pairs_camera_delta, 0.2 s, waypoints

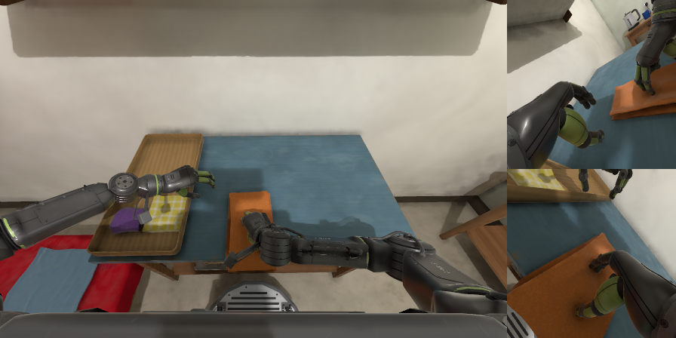R -7 219 625, -1 61 79, -39 -73 56, 76, tips 15 2 126, 24 93 126, 6 93 125, -10 40 65, -21 39 59. L -166 70 631, 42 38 82, -78 61 12, 50, tips 15 -14 124, 24 -79 125, 7 -79 125, -10 -40 66, -21 -39 59. Base. Head 0 51. Camera 1410, 0 -62 -78

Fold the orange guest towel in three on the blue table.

R: position x=+3 y=+5 z=-2 rotation rx=-0.3 ry=+0.4 rz=+0.4 grip=-17 thumb thumb_x=+1 thumb_y=+12 thumb_z=+0 index index_x=-1 index_y=-6 index_z=+1 middle middle_x=+0 middle_y=-6 middle_z=+0 ring ring_x=+0 ring_y=+0 ring_z=-2 little little_x=+1 little_y=+0 little_z=-3 | L: position x=+0 y=+0 z=+0 rotation rx=+0.0 ry=+0.0 rz=+0.0 grip=+1 thumb thumb_x=+0 thumb_y=+0 thumb_z=+0 index index_x=+0 index_y=+0 index_z=+0 middle middle_x=+0 middle_y=+0 middle_z=+0 ring ring_x=+0 ring_y=+0 ring_z=+0 little little_x=+0 little_y=+0 little_z=+0 | base forward=+0 left=+0 turn_left=+0.0 | head pan=+0.0 tilt=-0.1
